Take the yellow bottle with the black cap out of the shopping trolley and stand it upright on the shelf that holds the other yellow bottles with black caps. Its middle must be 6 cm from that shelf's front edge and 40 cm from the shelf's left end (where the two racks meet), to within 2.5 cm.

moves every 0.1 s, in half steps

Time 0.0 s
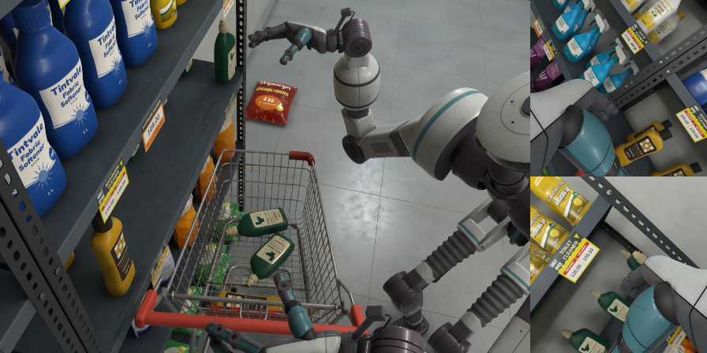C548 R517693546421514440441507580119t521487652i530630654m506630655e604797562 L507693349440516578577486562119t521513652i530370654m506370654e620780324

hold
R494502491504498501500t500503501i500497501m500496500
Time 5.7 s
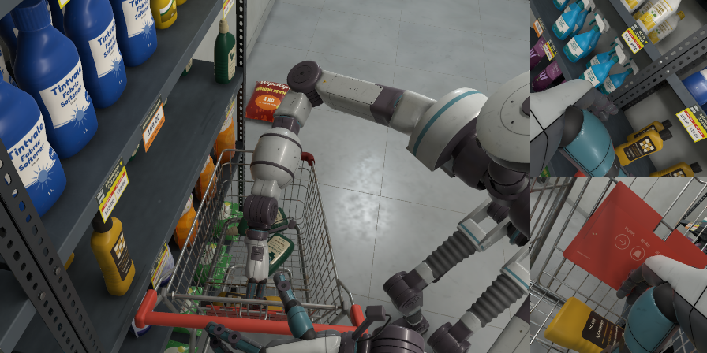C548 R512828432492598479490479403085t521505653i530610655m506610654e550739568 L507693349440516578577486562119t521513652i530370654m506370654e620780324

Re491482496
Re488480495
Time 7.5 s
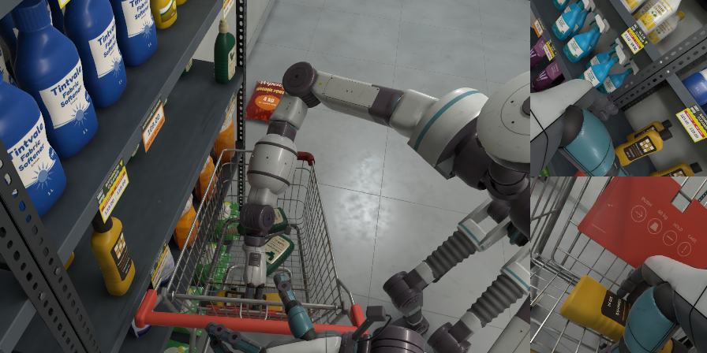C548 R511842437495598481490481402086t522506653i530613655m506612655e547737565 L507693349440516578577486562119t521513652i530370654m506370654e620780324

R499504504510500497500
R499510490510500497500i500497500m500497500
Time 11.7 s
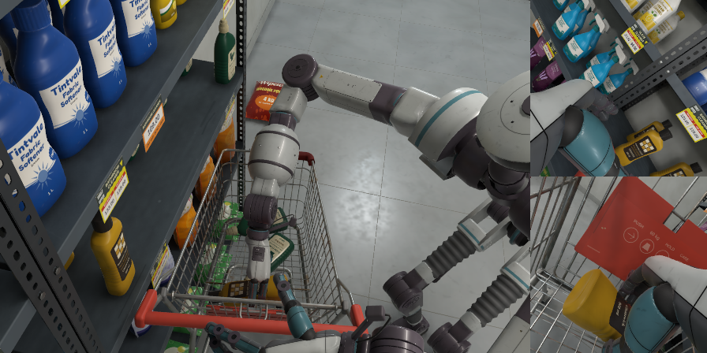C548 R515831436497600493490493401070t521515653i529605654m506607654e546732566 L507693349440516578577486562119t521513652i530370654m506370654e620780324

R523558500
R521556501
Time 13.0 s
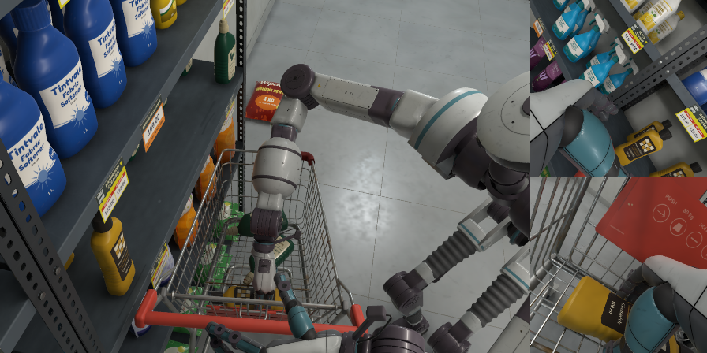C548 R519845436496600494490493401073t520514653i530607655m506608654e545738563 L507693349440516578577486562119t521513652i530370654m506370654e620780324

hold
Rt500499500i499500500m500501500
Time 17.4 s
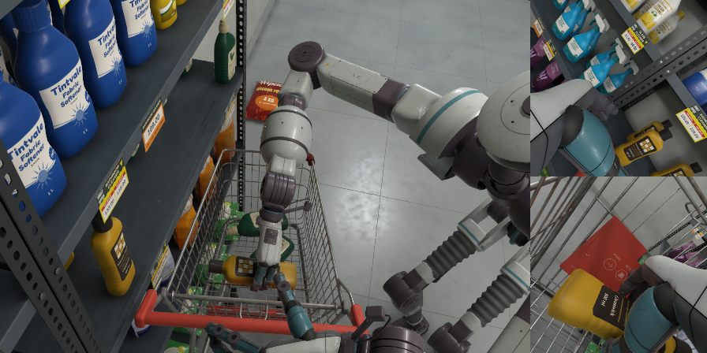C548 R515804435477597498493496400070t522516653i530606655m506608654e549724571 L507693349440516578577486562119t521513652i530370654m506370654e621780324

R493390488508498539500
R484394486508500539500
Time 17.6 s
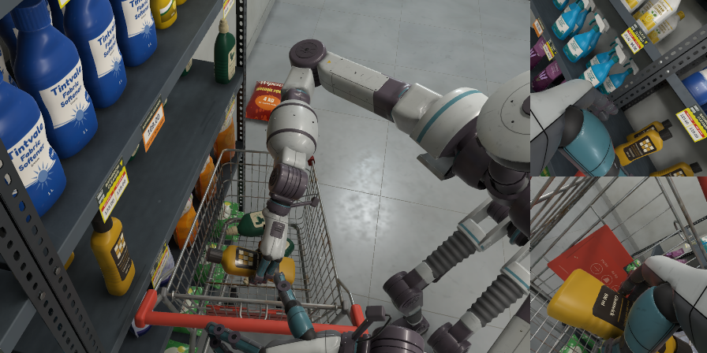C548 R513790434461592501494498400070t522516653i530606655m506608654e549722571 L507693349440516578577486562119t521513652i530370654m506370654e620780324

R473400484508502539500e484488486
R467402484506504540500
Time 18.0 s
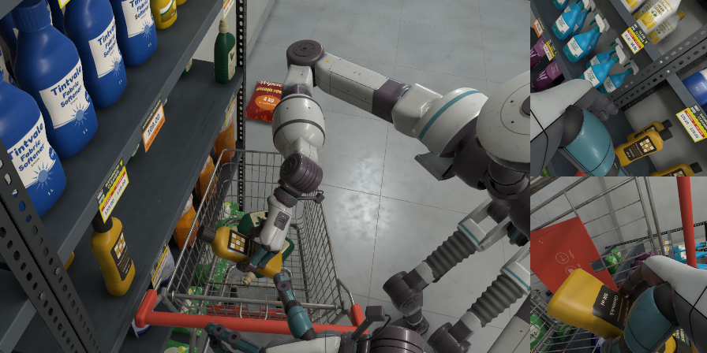C548 R505770431437577506492501400070t523516653i530606655m506608654e546720568 L507693349440516578577486562119t521513652i530370654m506370654e620780324

R454412490506508540500
R452414492506508540500
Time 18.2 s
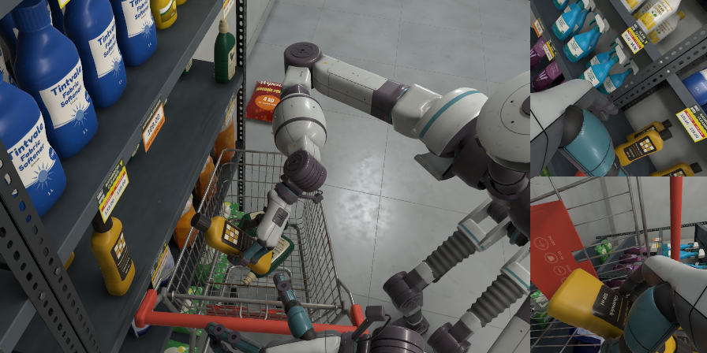C548 R499761430427568509488501401070t523516653i530606655m506607654e544721566 L507693349440516578577486562119t521513652i530370654m506370654e620780324

R453420494506508540500e477496477
R454422498506508540500
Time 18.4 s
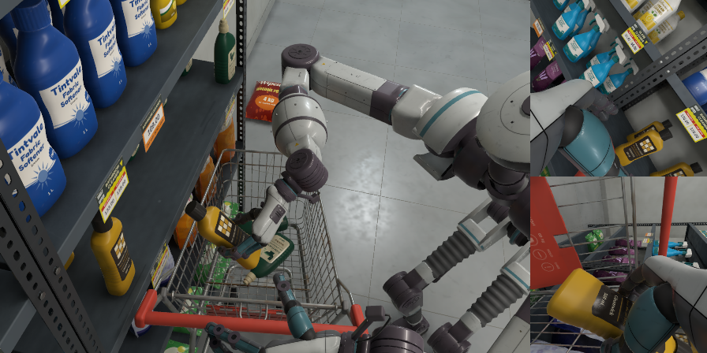C548 R495754430421560512486501401070t523516653i530606655m506607654e541721563 L507693349440516578577486562119t521513652i530370654m506370654e620780324

R456426499506508540500
R459430503506510540500
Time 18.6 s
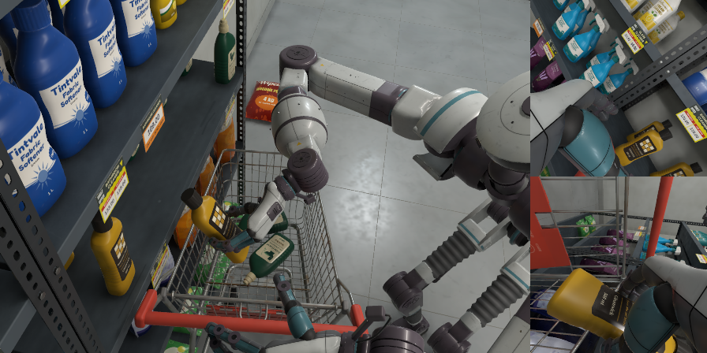C548 R490746430414548515483501401070t523516653i530606655m506607654e540720561 L507693349440516578577486562119t521513652i530370654m506370654e620780324

R462432504505510540500
R464432504505510540500
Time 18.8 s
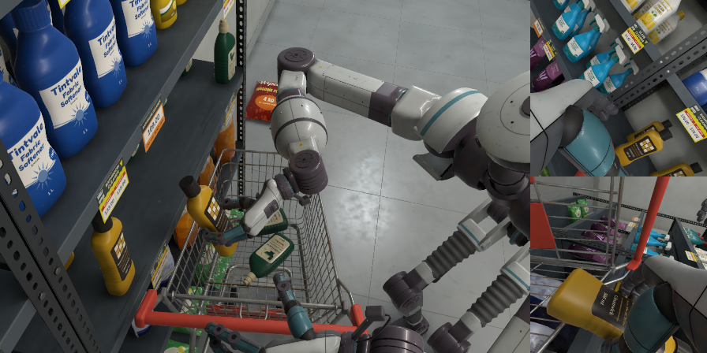C548 R485737431408533520479499402070t523516653i530606655m506607654e538721559 L507693349440516578577486562119t521513652i530370654m506370654e620780324

R466432505505510540500
R468432504506510538500e487502481
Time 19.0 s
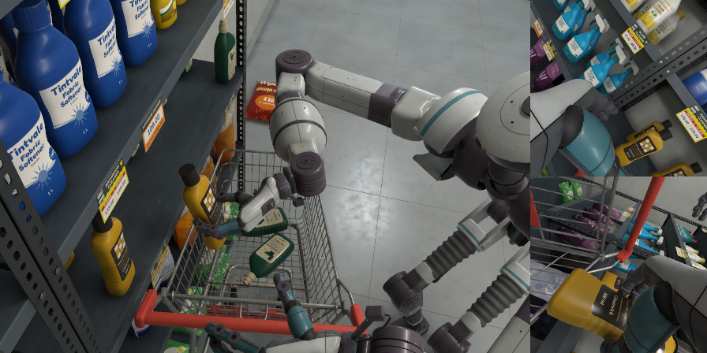C548 R481730432405520524475497403070t523516653i530606655m506607654e537722558 L507693349440516578577486562119t521513652i530370654m506370654e620780324

R470438504505510536500e487500483
R474444503504508532500t500536492e489500482
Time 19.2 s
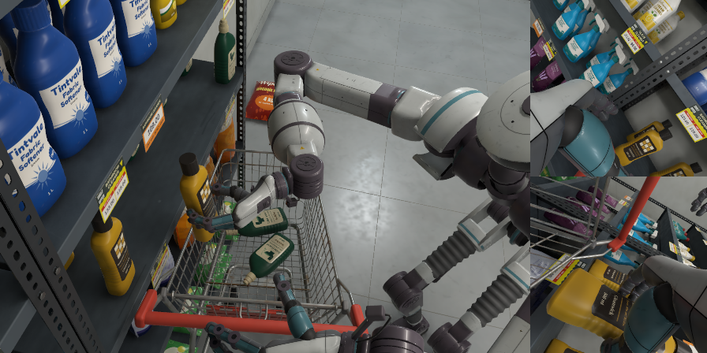C548 R478723432404508527472496404070t524516653i530606655m506607654e536722556 L507693349440516578577486562119t521513652i530370654m506370654e620780324

R480458501505506526500e491500490
R484466502503504518500e495502489
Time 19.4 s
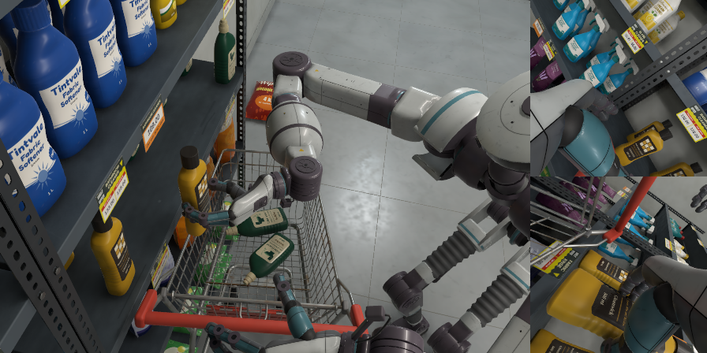C548 R476719432404500529471495404070t523516653i530606655m506607654e535722555 L507693349440516578577486562119t521513652i530370654m506370654e620780324

R492482500501502510500e497502497
R498492501
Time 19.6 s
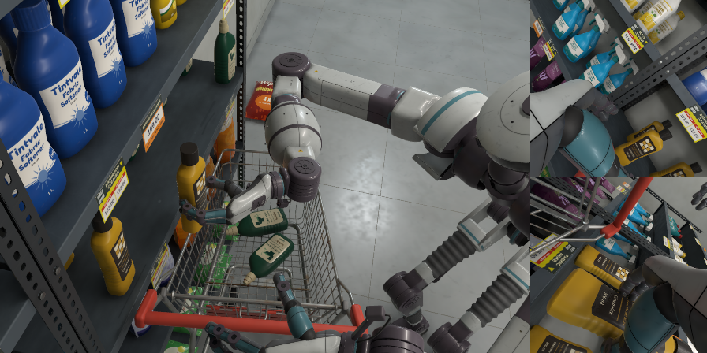C548 R475717432405497530471494405070t523516653i530606655m506607654e534722554 L507693349440516578577486562119t521513652i530370654m506370654e620780324

hold
hold
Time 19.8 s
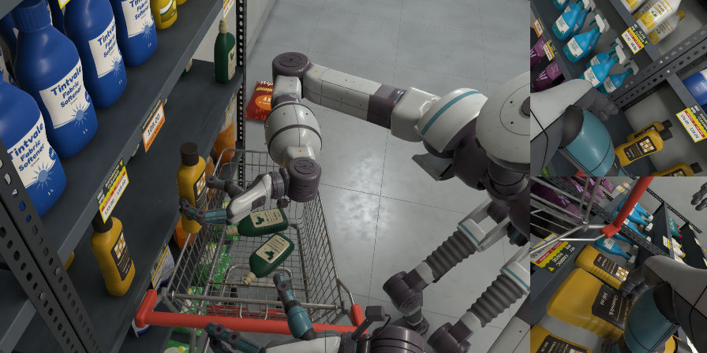C548 R475717432405497530471494405070t523516653i530606655m506607654e534722554 L507693349440516578577486562119t521513652i530370654m506370654e620780324

R481498507
R459498515t499536492m501488498
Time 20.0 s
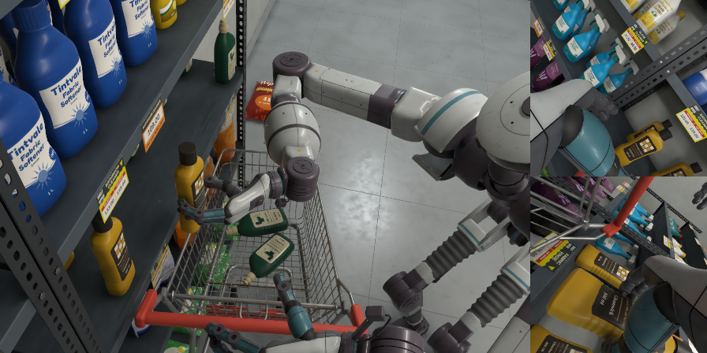C548 R474717433405497530471494405070t523516653i530606655m506607654e535722555 L507693349440516578577486562119t521513652i530370654m506370654e620780324

R430498523
R414500527
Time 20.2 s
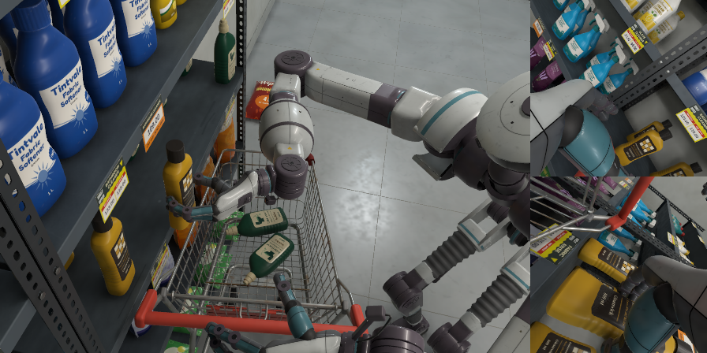C548 R465717435405497530470494405070t523516653i531606655m507607654e536722556 L507693349440516578577486562119t521513652i530370654m506370654e620780324

R406502529502500499500
R410504528
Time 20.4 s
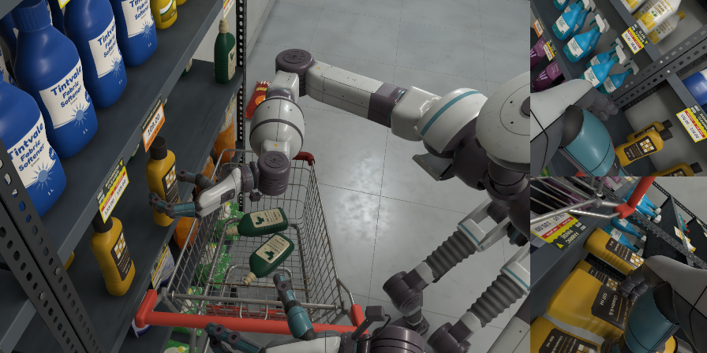C548 R455718438405497530470495405070t523517653i531606655m507608654e537721558 L507693349440516578577486562119t521513652i530370654m506370654e620780324

R425512522e506496509
R446520516e503496503
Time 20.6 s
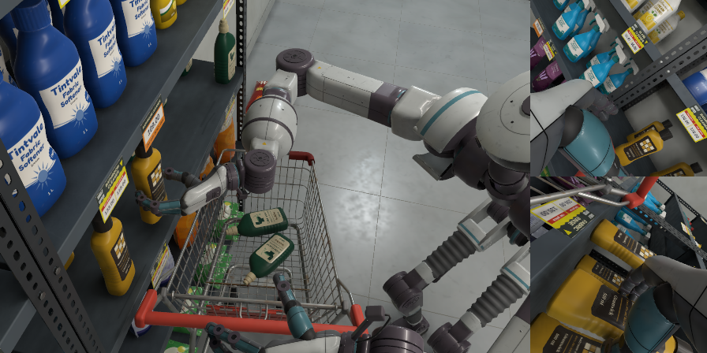C548 R448719440405497530470495405070t523517653i531606655m507608654e537721558 L507693349440516578577486562119t521513652i530370654m506370654e620780324

R472526510
R488526503
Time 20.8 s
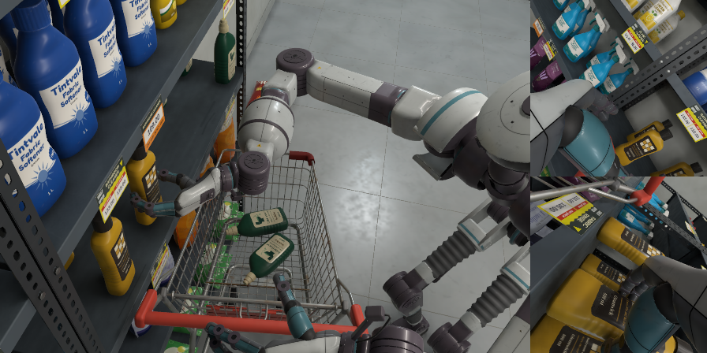C548 R445722441405497530470495405070t523517653i531606655m507608654e537721558 L507693349440516578577486562119t521513652i530370654m506370654e620780324

R498520501
R500514500
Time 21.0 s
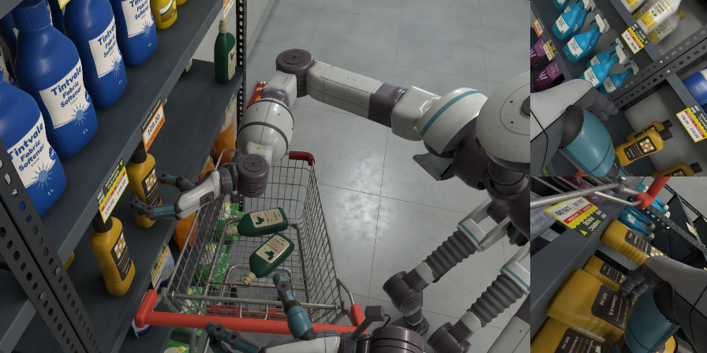C548 R445724441405497530470495405070t523517653i531606655m507608654e538722558 L507693349440516578577486562119t521513652i530370654m506370654e620780324

hold
hold
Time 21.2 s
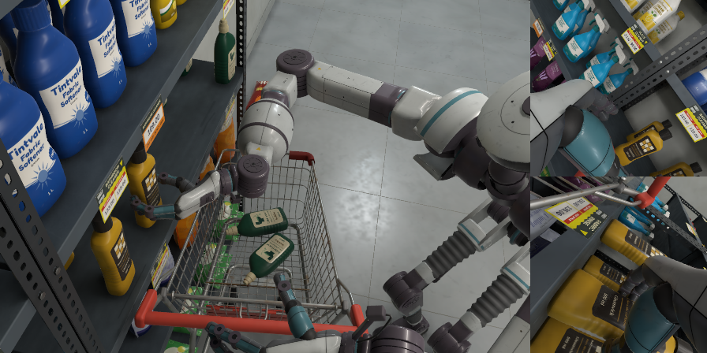C548 R445724441405497530471494405070t522517653i530606655m506608654e538722558 L507693349440516578577486562119t521513652i530370654m506370654e620780324

hold
Rt500527495i499482498m500490499
Rt500509499i500494500m500497500
R502500499t501500500i501500500m501500500
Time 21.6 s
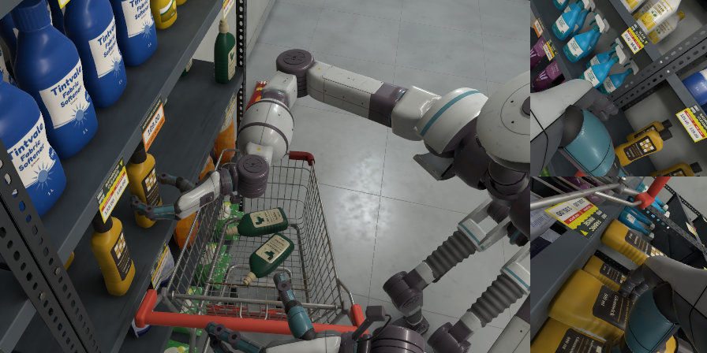C548 R445725441405497530471494405072t521516653i530607655m506608654e538722558 L507693349440516578577486562119t521513652i530370654m506370654e620780324

Rt501500500i501501500m500501500
R502498499t501500500m500501500
Rt500499500i500501500m500501500
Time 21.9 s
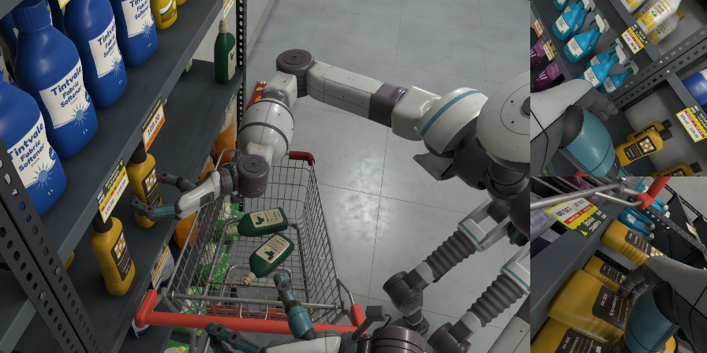C548 R445724441405497530471494405074t522514653i531608655m506610654e538722558 L507693349440516578577486562119t521513652i530370654m506370654e620780324

R500498500t500498500i500502500m500503500
R502498499t500493500i499507500m500506500
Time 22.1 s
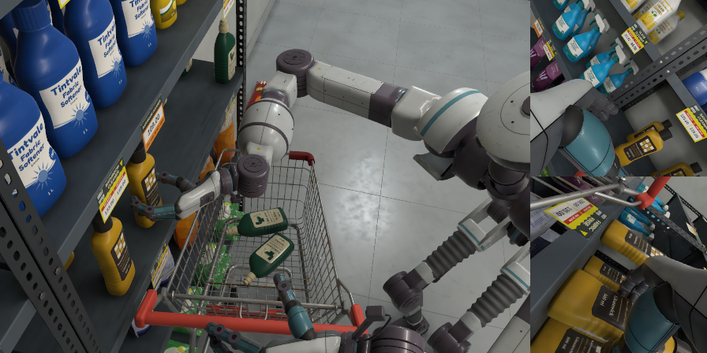C548 R445724441405497530471495405076t522514653i531609655m506610654e538722558 L507693349440516578577486562119t521513652i530370654m506370654e620780324

R510500497t500488500i499509500m500509500
R519500495t500487500i500510500m500510500
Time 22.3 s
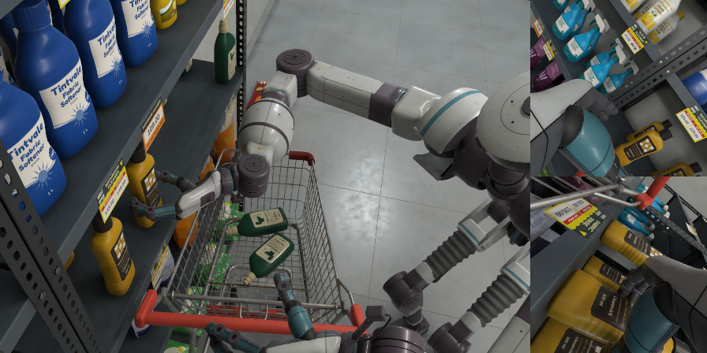C548 R446724440405497530471495405088t522507653i530615655m506616654e538722558 L507693349440516578577486562119t521513652i530370654m506370654e620780324

R534500489t500488500i500510500m500510500
R547498483t500490500m500510500
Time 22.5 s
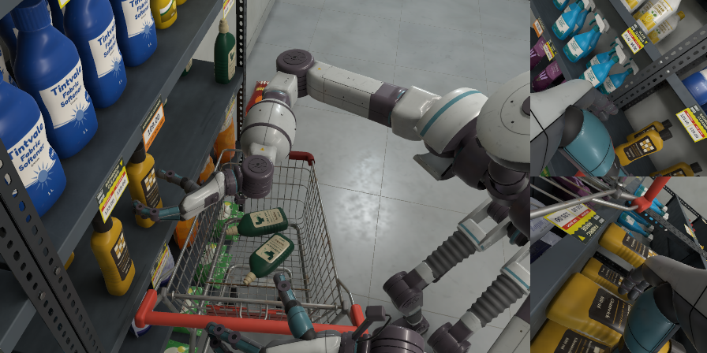C548 R449724440405497530471495405104t522499653i530622655m506623655e538722558 L507693349440516578577486562119t521513652i530370654m506370654e620780324

R563498479i500505500m500506500
R574496474i500501500m500501500
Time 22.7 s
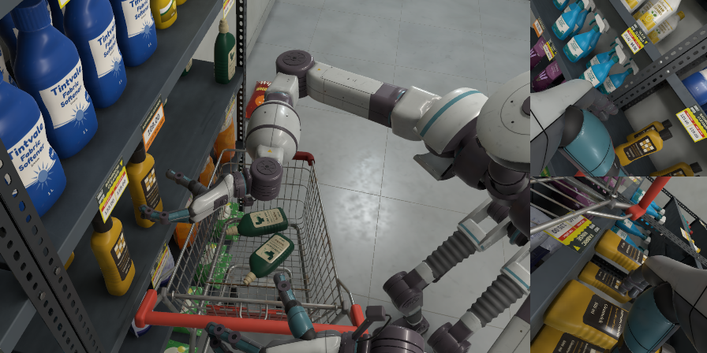C548 R455724438404497529471495405114t522493653i530626655m506628655e537723558 L507693349440516578577486562119t521513652i530370654m506370654e620780324

R585494469i500499500m500498500e488504485
R591494467i500498500m500497500e483506476
